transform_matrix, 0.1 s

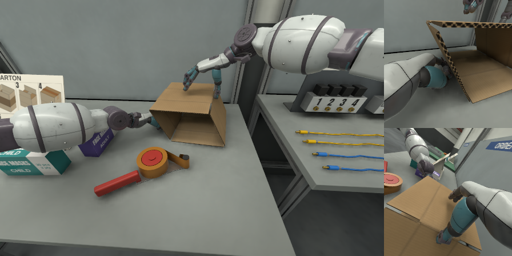R 886 -43 186, 4 20 -98, 20 96 21, 119, tips 22 -10 152, 30 130 154, 6 130 154. L 840 119 -8, -4 -60 -80, -97 22 -12, 0, tips 45 -96 118, 41 -137 150, 7 -50 80. Base. Head 0 38. Camera 264 0 465, 79 0 -62, 0 -100 0
right matrix: -0.979 0.200 0.038 0.886 0.204 0.958 0.202 -0.043 0.004 0.205 -0.979 0.186; gripper: 0.119; thumb: 0.022 -0.010 0.152; index: 0.030 0.130 0.154; middle: 0.006 0.130 0.154
left matrix: -0.250 -0.967 -0.038 0.840 -0.766 0.222 -0.603 0.119 0.592 -0.122 -0.797 -0.008; gripper: 0.000; thumb: 0.045 -0.096 0.118; index: 0.041 -0.137 0.150; middle: 0.007 -0.050 0.080
base: 0.000 0.000 0.000
head: -0.002 0.663

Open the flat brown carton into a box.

right matrix: -0.979 0.200 0.039 0.886 0.204 0.958 0.203 -0.045 0.004 0.207 -0.978 0.190; gripper: 0.118; thumb: 0.021 -0.008 0.152; middle: 0.006 0.130 0.155
left matrix: -0.144 -0.989 -0.026 0.838 -0.830 0.135 -0.542 0.122 0.539 -0.057 -0.840 -0.001; thumb: 0.045 -0.097 0.117; index: 0.042 -0.137 0.149
head: 0.000 0.663
